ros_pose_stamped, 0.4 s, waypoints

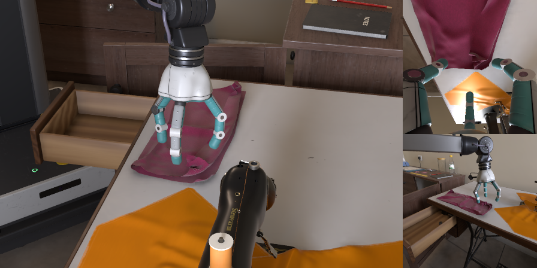R 1069 -13 823, 14 -13 -98, 96 27 11, 92, tips 0 -54 147, 47 27 147, -47 27 147. Camera 1883 -502 1458, -71 46 -54, 54 84 0
pose: {position: {x: 1.0694, y: -0.0126, z: 0.8229}, orientation: {x: 0.605, y: 0.790, z: -0.009, w: 0.099}}
gripper: {position: 0.0924}
thumb: {thumb_x: 0.0000, thumb_y: -0.0541, thumb_z: 0.1470}
index: {index_x: 0.0471, index_y: 0.0271, index_z: 0.1469}
middle: {middle_x: -0.0470, middle_y: 0.0268, middle_z: 0.1471}

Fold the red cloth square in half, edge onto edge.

pose: {position: {x: 1.0690, y: -0.0128, z: 0.8105}, orientation: {x: 0.605, y: 0.790, z: -0.009, w: 0.099}}
gripper: {position: 0.0925}
thumb: {thumb_x: 0.0000, thumb_y: -0.0539, thumb_z: 0.1470}
index: {index_x: 0.0475, index_y: 0.0272, index_z: 0.1469}
middle: {middle_x: -0.0473, middle_y: 0.0269, middle_z: 0.1471}
